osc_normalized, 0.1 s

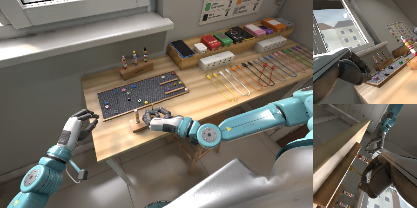R 452 -175 68, 97 -10 -23, 13 98 11, 0, tips 17 38 106, 19 52 108, 6 44 64. L 519 21 55, 50 -64 -59, -54 30 -79, 2, tips 15 -38 124, 21 -55 125, 4 -56 125. Base. Camera 166 -36 523, 52 -29 -80, -49 -87 0

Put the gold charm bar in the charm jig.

[0.000, 0.000, 0.000, 0.000, 0.000, 0.000, 1.00, 0.000, -0.006, 0.000, 0.000, 0.006, 0.000, 0.000, 0.000, 0.000, 0.000, 0.000, 0.000, 0.000, 0.000, 0.000, 0.95, 0.000, 0.000, 0.000, 0.000, 0.000, 0.000, 0.000, 0.000, 0.000, 0.000, 0.000, 0.000]
